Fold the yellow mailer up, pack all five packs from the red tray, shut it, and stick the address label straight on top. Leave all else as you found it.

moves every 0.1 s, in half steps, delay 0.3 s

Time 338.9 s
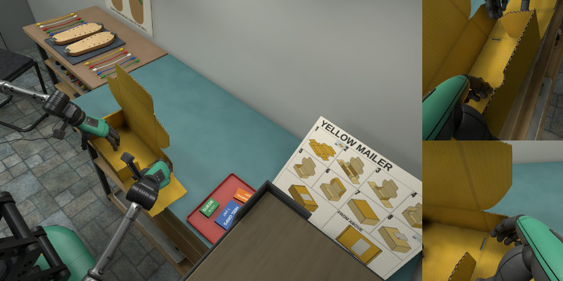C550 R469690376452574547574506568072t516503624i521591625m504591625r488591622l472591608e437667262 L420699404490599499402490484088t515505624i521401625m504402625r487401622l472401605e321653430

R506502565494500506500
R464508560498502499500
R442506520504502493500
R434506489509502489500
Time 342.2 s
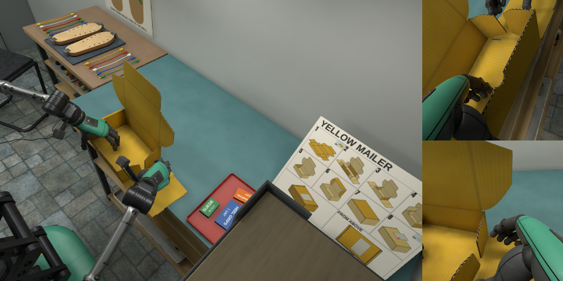C550 R466689376455574550574499567073t516503624i521591626m504591625r488591622l472592608e435666257 L420699404490599499402490484088t515505624i521401625m504401625r487401622l472401605e321653430

R536498452529504488500
R526502455527504484500
R515506458526502481500
R508510458525502480500
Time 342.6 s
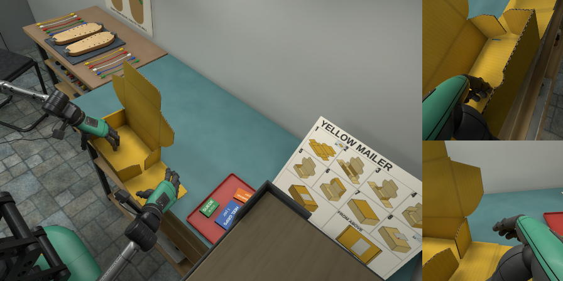C550 R475688363465562570576475561096t515488623i522605624m504606625r488606621l472604602e425667247 L420699404490600499402490484088t515505624i521401625m504401625r487401622l472401605e321654430

R507512459525502480500
R507516459525502480500
R505522463521502482500
R502550475512500489500
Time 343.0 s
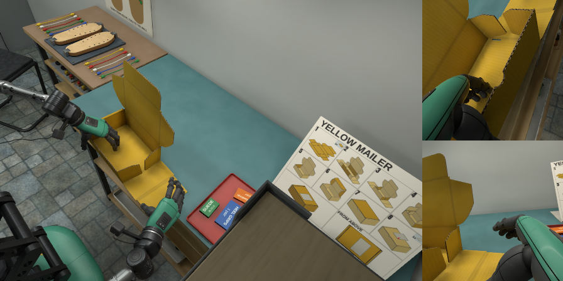C550 R479688353474552582572454552096t515488623i522606624m504606625r488607621l472605602e410676250 L420699404490600499402490484088t515505624i521401625m504401625r487401622l472401605e321654430

R500574496
R512556534
R524514563e533506533
R519460555e532496506
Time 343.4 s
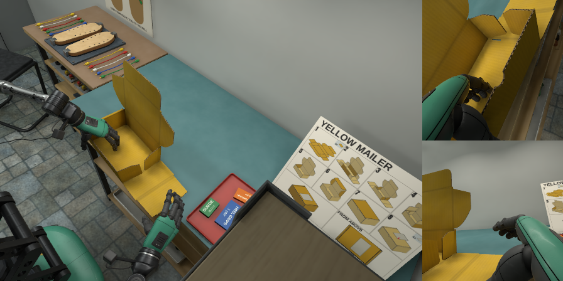C550 R479693345482542589565438543096t515488623i522606624m504606625r488607621l472605602e399683258 L420699404490600499402490484089t515505624i521401625m504401625r487401622l472401605e321654430

R507424530e518488479
R501442513e508490479 Lm499487500
R501480506e503496492
Re498500499 Lm499490501
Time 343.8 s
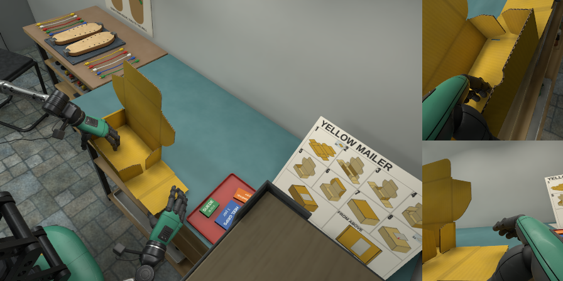C550 R482696354481542589565438543096t515487623i522606624m504606625r488607621l472605602e404684264 L420699404490600499402490484089t515505624i521401625m504400625r487401622l472401605e321653430

R505502503 Lm500492501
Rt500501500 Lm500492501
Rt500502501 Lm500492501
Lm500493501
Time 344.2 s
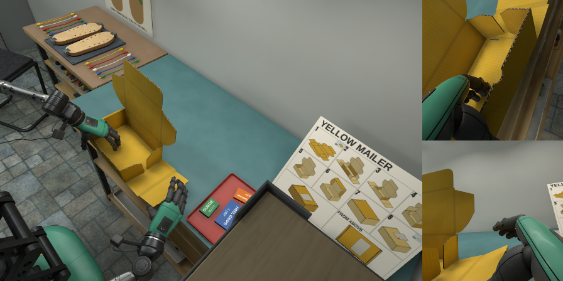C550 R481688355482542589565438543096t515487623i522606624m504606625r488607621l472605602e405683261 L420699404490600499402490484090t515505625i521401625m503397625r487401622l472401605e321653429

R505500503 Lm500494501
hold
Lm500495501
Lm500496501
Rt500503501
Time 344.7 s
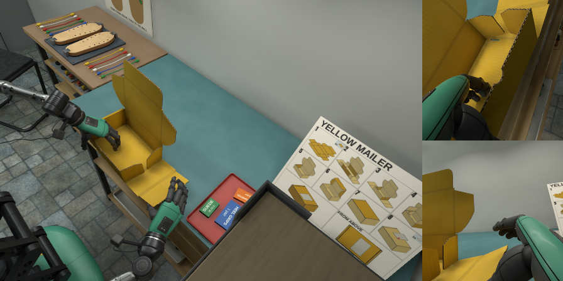C550 R482688355481542589565438543096t515487623i522606624m504606625r488607621l472605602e405683261 L420699404491600499402491484090t515505625i521401625m504398625r487401622l472401605e321653430

Lm500497502
hold
Lm500498502
R497488508500498496500t500501501i499490502m500495500r500493500l500496502
R487460520504494486500t500501500i499484501m500489500r500488500l500492504 Lm500499502
R477440528507490481500i500485501m500488500r500487500l500492504
R472436529509488482500i500489500m500488500r500487500 Lm501499502
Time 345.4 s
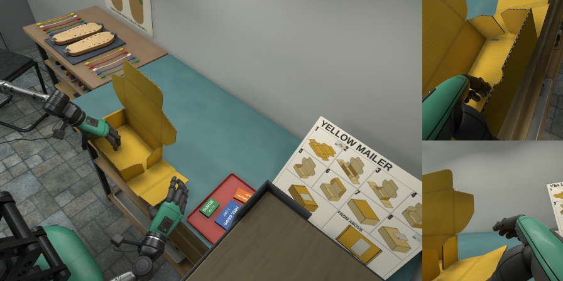C550 R482688355482542589565437543096t515487623i521605624m504606625r488607621l472604602e405683261 L420699404491600499402491484090t515505625i521401625m504399625r487401622l472401605e321653429

R468444532514484485500t500502501i500495500m500488500r500488500l500494503 Lm501500502
R462452537521480492500i500495500m500494500r500494500l500491503
R462464545525482497500m500495500r500496500l500491502e497514541 Lm501501502
R465478547527488498500t501508502m500500499
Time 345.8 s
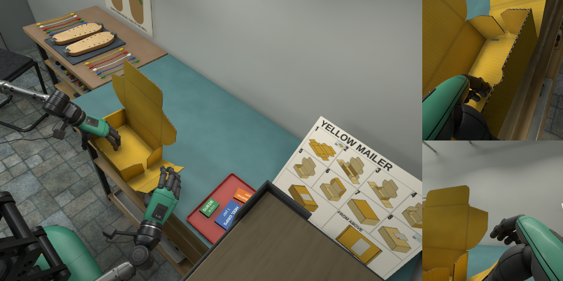C550 R476675360480540590553427544088t515486622i521587626m504591625r488590621l472596607e405683262 L420699404491600499402491484089t515505625i521401625m504399625r487401622l472401605e321653429

R470492547529496499500t502518505i500494500m500497500e473518554 Lm501501502
R472504548531504501500t502532504i500486499m500493499e466516554
R481508538525508502500t502537502i500483498m500490499e470512540 Lm500502502
R492506521t502530498m500491499
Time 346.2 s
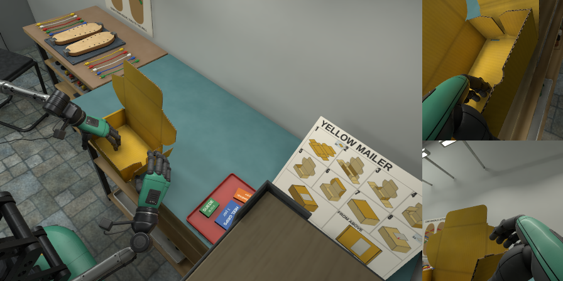C550 R468668369471523593545418535079t514490624i521584625m504586625r488584621l472586609e405686270 L421699405491600499402491484089t515505625i521401625m504400625r487401622l472401605e321653429

R500504507t502519495
R503502502500500500500t500498497i500502501m500494501r500486500l500487500 Lm500503503
Rt499486499i500509502m500500501r500492500l500491500
Rt499476500i500514502m500507501r499500500l501500500
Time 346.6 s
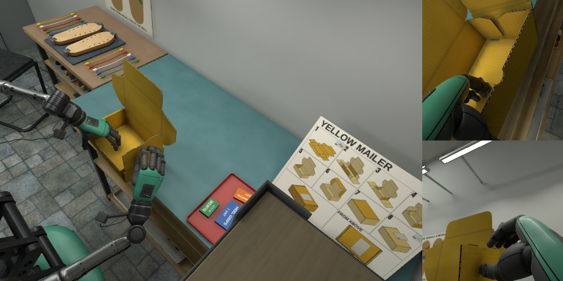C550 R464668375475510596547414521027t516529626i521566624m504575624r488584621l472586609e399689279 L421699405491600499402491484089t515505625i521401625m504400625r487401622l472401605e321653429

Rt499475499i500514500m500511500r500509500l501507500 Lm501503503
R501502503t500479498i500509500r500508500
R498502503t500486499m500504500l500504500 Lm501504503
Rt501494499
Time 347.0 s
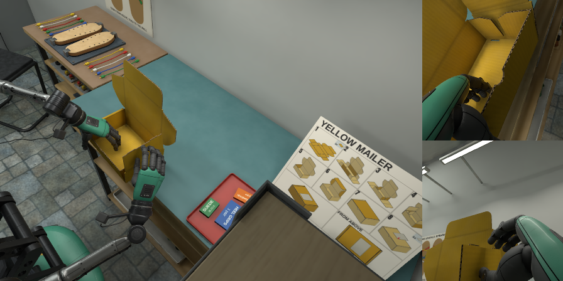C550 R464668375475510596546414521046t515516624i521577626m504577625r487578621l473580609e399689279 L421699405491600499402491484089t515505625i521401625m504400625r487401622l472401605e321653429

Rt501499500 Lm500504502
Rt502502501
Rt502504501
Rt502506501
Rt502508500 Lm501504502
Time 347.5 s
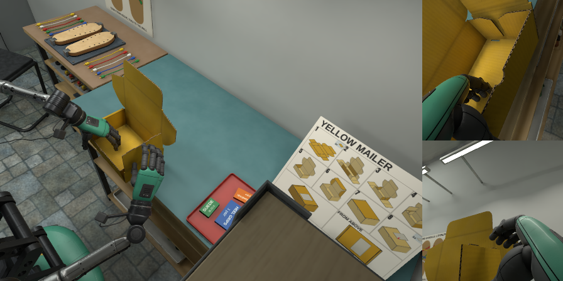C550 R464668375475510596546414521069t514500622i521584626m504583625r488584621l473586609e399689279 L421699405491600499402491484089t515505625i521401625m504400625r487401622l472401605e321653429

R501506506t502504500i500502500m500503500r500503500l500502500 Lm501505502
R499530516500498493500t501503500e512498503
R497556527500498486500i500502500r500502500l500502500e521498511
R501560529497496482500e524498518
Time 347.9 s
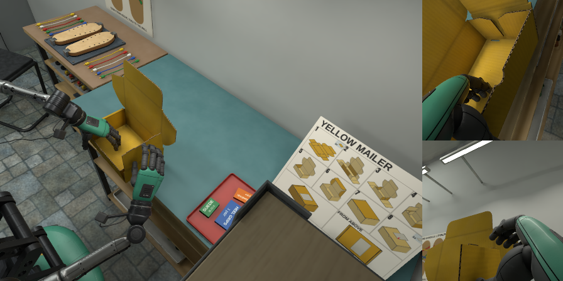C550 R464668375475510596546414521063t515506623i521584626m504583625r488584621l473586609e399689279 L421699405491600499402491484089t515505625i521401625m504400625r487401622l472401605e321653429

R501548524494494480500
R500528519488492474500t499498501
R498510515486490470500t499498501 Lm500506503
R494502513484488469500
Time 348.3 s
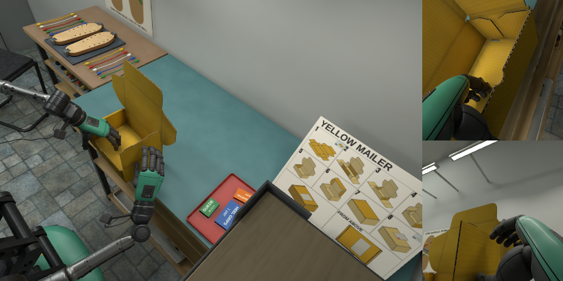C550 R463677379474513596538410522060t517510623i521586626m504586625r488587621l473589609e403688281 L421699405491600499402491484089t515505625i521401625m504401625r487401622l472401605e321653429

R494500513482488469500
R494500513482490469500t500499500
R493500515484488469500
R491498513484488469500 Lm501506502
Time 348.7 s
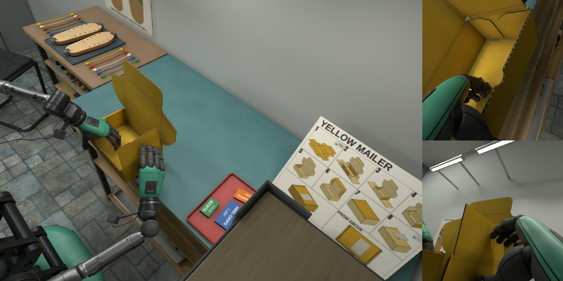C550 R463681382471527592517407533063t515508624i521587625m504586625r488587621l473589609e410687281 L421699405491600499402491484089t515505625i521401625m504401625r487401622l472401605e321653429

R491500513484488469500i501498500
R492504512484486469500e540480493
R491506511484484469500
R492508509486484470500i502498500
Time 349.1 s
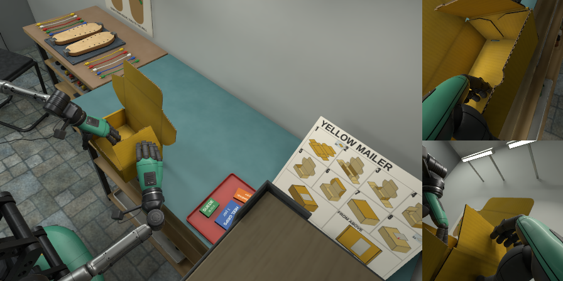C550 R461681384472545585492411545064t515508624i520587625m504586625r488587621l473589609e418684279 L421699405491600499402491484088t515505625i521401625m504401625r487401622l472401605e321653429

R494508510486484470500
R494508510486484470500
R494508510486482470500
R492508509486482470500
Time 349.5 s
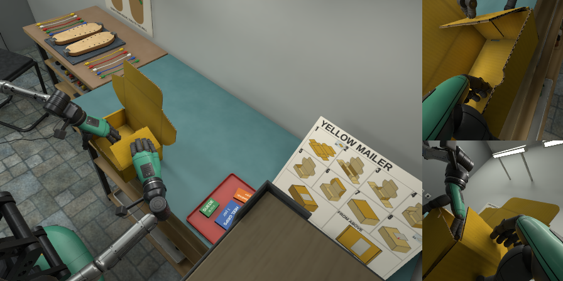C550 R459683386476560576467421552064t515508624i521587625m504586625r488587621l473589609e426680279 L421699405491600499402491484088t515505625i521401625m504401625r487401622l472401605e321653429

R493508507486484470500
R493508507484484469500
R495508508484488469500i500498500
R496510510487498468500i500499500
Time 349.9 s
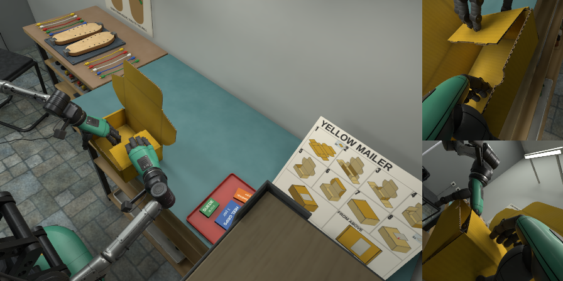C550 R458684387481571568447434553064t515508624i522586625m504586625r488587621l473589609e432676280 L421699405491600499402491484089t515505625i521401625m504401625r487401622l472401605e321653429

R497514512489508469500 Lm500507503
R499516513487514468500
R501516513487516468500
R501516513489516469500
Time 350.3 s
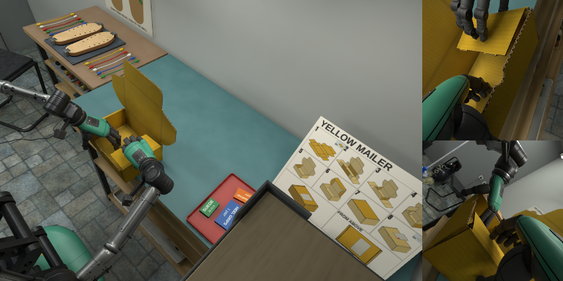C550 R457687388495582558428457554063t515508624i522585625m504586625r488587621l473589609e437672281 L421699405491600499402491484088t515505625i521401625m504401625r487401622l472401605e321653429

R502518511489514472500i499499501
R503512507493510481500
R502504504
Ri500498500
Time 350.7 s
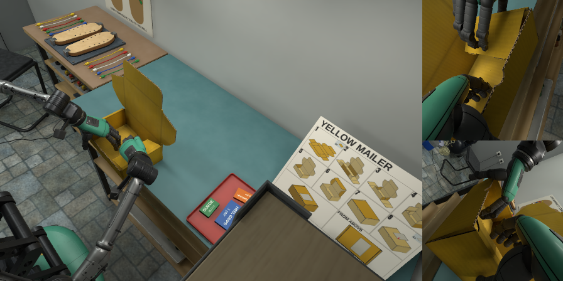C550 R458690390520585549427480565064t515508624i522586625m504586625r488587621l473589609e438671278 L421699405491600499402491484089t515505625i521401625m504401625r487401622l472401605e321653429

Lm501508502
R504504500t500503500i500502500m500497500r500497500l500498500
R519514500497502493500t500505500m500495500r500495500l500496500
R533524497495504485500t500505500i500502500m500495500r500495500l500496500
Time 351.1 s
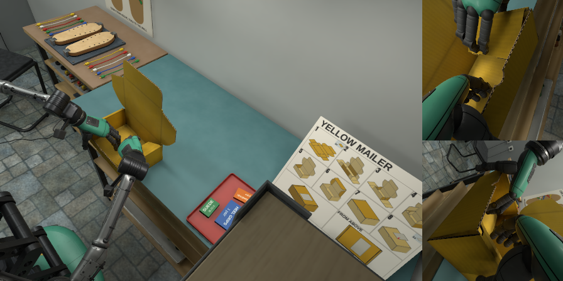C550 R458691391530584545429488569064t515508624i521587626m504586625r488587621l473589609e438671278 L421699405491600499402491484089t515505625i521401625m504401625r487401622l472401605e321653429

R538528496495504482500t500505500i500501500m500495500r500495500l499496500
R536526492495504482500t500504500i500501500m500499500r500495500l500496500
R524516496t500504500m500499500r500495500l500496500
R510506499t500504500m500499500r500495500l500496500
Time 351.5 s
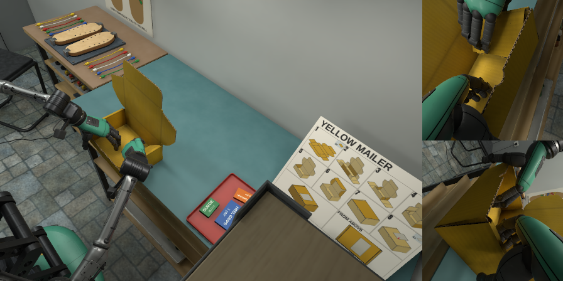C550 R462694390536583543429494570060t515512624i521590626m504583625r488582621l473584609e438670277 L421699405491600499402491484088t515505625i521401625m504401625r487401622l472401605e321653429

Ri500501500m500499500r499500500l500496500
Rt500503500r500501500l500496500
Rt500503500i500501500l500496500
Rt500503500i500501500m500499500l500496500
Rt499503500m500499500l500496500
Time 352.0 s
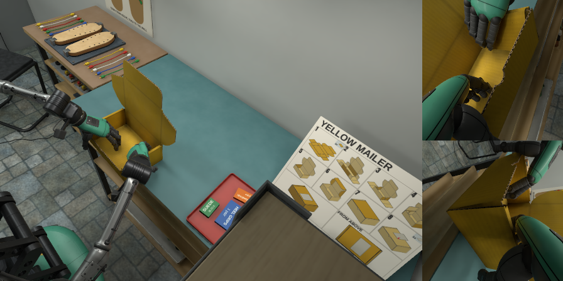C550 R466696389541581541430500571055t515517624i521591626m504583625r487577622l473578609e439670277 L421699405491600499402491484088t515505625i521401625m504401625r487401622l472401605e321653429

Rt499503500i500501500l500496500
Rt500503500i500501500m500499500l500496500
Rt500503500i500501500l500495500 Lm500508502
Rt500503500i500501500m500499500l500495500
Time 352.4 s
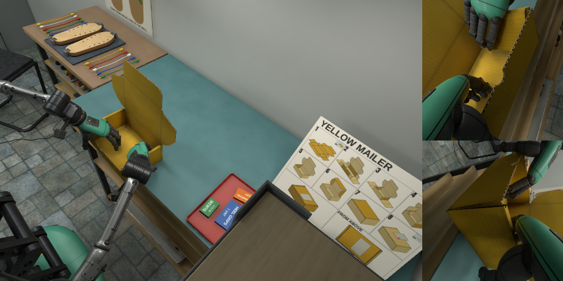C550 R466696389541581541430500571053t515520624i521593626m504584625r488579622l473573609e439670277 L421699405491600499402491484088t515505625i521401625m504401625r487401622l472401605e321653429

Rt500503500i500501500l499500500
Rt500503500i500501500l500501500
Rt500503500i500501500
Rt500503500i500501500
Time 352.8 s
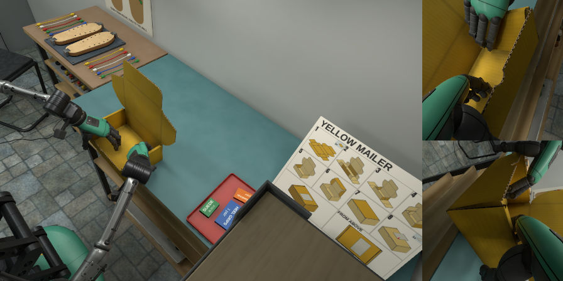C550 R466696389541581541430500571050t515524624i521594626m504584625r488579622l473569610e439670277 L421699405491600499402491484088t515505625i521401625m504401625r487401622l472401605e321653429

Rt500503500i500501500m500499500
Ri500501500
Rt500503500i500501500
Ri500501500
Rt500502500i500501500
Rt500502500i500501500
